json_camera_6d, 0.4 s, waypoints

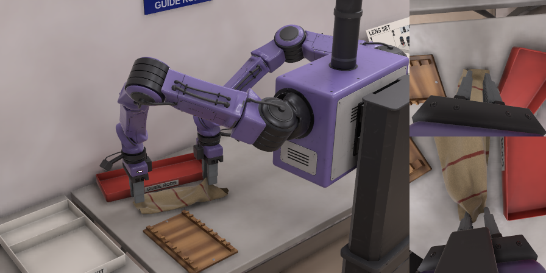R 16 124 1849, 2 89 46, -38 -42 82, 29. L -196 171 1771, 2 88 47, -39 -43 82, 26. Base. Camera 1815, -2 -89 -46
{"right": {"position": [0.016, 0.124, 1.849], "rotation": [-0.924, 0.189, -0.333, -0.383, -0.418, 0.824], "gripper": 0.029}, "left": {"position": [-0.196, 0.171, 1.771], "rotation": [-0.922, 0.199, -0.333, -0.387, -0.428, 0.816], "gripper": 0.026}, "base": [0.000, 0.000, 0.000]}

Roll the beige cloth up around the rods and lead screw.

{"right": {"position": [0.018, 0.114, 1.842], "rotation": [-0.946, 0.163, -0.282, -0.325, -0.430, 0.842], "gripper": 0.042}, "left": {"position": [-0.196, 0.160, 1.766], "rotation": [-0.939, 0.179, -0.294, -0.343, -0.437, 0.832], "gripper": 0.038}, "base": [0.000, 0.000, 0.000]}
